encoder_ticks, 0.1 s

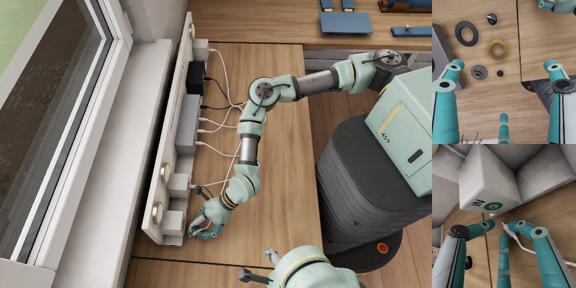R joints 87 13 -112 78 51 -55 -80, 712 -9 738, 74 17 -66, -64 -15 -75, 25, tips 0 -27 146, 15 9 147, -15 8 147. L joints 117 34 -103 74 -112 122 -93, 561 244 991, 0 0 -100, 0 -100 0, 142, tips 0 82 147, 71 -41 147, -71 -41 147. Torso joints 211. Base. Camera 684 254 1690, -11 -50 -86, -96 29 -4
3035,2191,770,2935,2631,1418,1133,25,0,-27,146,15,9,147,-15,8,147,3382,2433,880,2895,779,3440,995,142,0,82,147,71,-41,147,-71,-41,147,211,0,0,2048

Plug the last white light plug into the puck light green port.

3030,2191,768,2930,2625,1428,1126,25,0,-26,146,15,9,147,-15,9,147,3382,2433,880,2895,779,3440,995,142,0,82,147,71,-41,147,-71,-41,147,211,0,0,2048
